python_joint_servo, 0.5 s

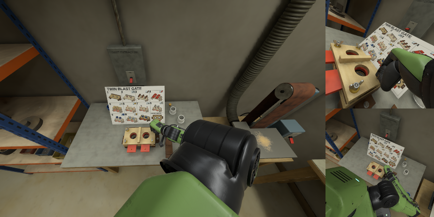R joints -30 29 115 -28 37, 390 -276 93, 36 7 -93, 93 -13 35, 0, tips 21 44 80, 18 44 123, 6 43 75, -10 40 66. Torso joints 890. Base. Head -49 52. Camera 99 -57 778, 41 -47 -78, -75 -66 0
arm.servo_j([-0.519, 0.509, 2.006, -0.490, 0.654])
arm.gripper.move(0.000)
arm.move_thumb(0.021, 0.044, 0.080)
arm.move_index(0.018, 0.044, 0.123)
arm.move_middle(0.006, 0.043, 0.075)
arm.move_ring(-0.010, 0.040, 0.066)
torso.move(0.890)
base.move(0.000, 0.000, 0.000)
head.move(-0.849, 0.900)

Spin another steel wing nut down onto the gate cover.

arm.servo_j([-0.465, 0.477, 1.974, -0.503, 0.615])
arm.move_thumb(0.022, 0.045, 0.081)
arm.move_index(0.017, 0.046, 0.124)
base.move(0.000, 0.000, 0.001)
